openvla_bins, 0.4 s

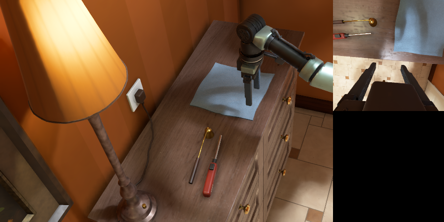R 265 -54 1205, 18 67 72, 44 -71 55, 64. Camera 1039, -18 -67 -72

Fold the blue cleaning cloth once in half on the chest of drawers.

90 134 186 128 129 130 104
